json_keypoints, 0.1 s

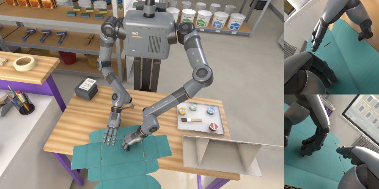R 520 -124 827, 24 -2 -97, 97 -9 24, 96, tips 17 18 108, 32 135 105, 6 142 111, -21 136 106. L 569 -20 819, 0 1 -100, -39 92 1, 31, tips 17 -23 124, 26 -70 125, 6 -70 124, -15 -70 121. Base. Camera 1028 69 1752, -68 -6 -73, -12 99 3
{"right": {"points": [491.2, -121.3, 943.6, 463.8, -119.0, 813.2, 575.9, -129.4, 841.0], "thumb": [17.1, 18.1, 107.7], "index": [32.3, 135.0, 105.4], "middle": [5.6, 142.1, 111.3], "ring": [-20.9, 135.9, 105.7]}, "left": {"points": [569.2, -20.8, 939.4, 559.1, 3.2, 819.6, 579.1, -43.3, 819.3], "thumb": [16.6, -23.0, 124.0], "index": [25.6, -69.8, 124.7], "middle": [5.6, -70.3, 124.4], "ring": [-14.7, -70.2, 121.2]}, "base": [0.0, 0.0, 0.000]}

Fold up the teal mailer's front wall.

{"right": {"points": [492.0, -120.7, 942.5, 464.6, -118.4, 812.1, 576.7, -128.8, 839.9], "thumb": [17.7, 18.7, 107.3], "index": [33.0, 136.4, 103.7], "ring": [-20.5, 135.9, 105.8]}, "left": {"points": [568.7, -20.4, 935.1, 559.1, 1.6, 815.1, 578.0, -42.2, 815.1], "thumb": [18.6, -26.1, 123.0], "index": [25.7, -70.0, 124.8], "ring": [-15.1, -70.2, 121.2]}}
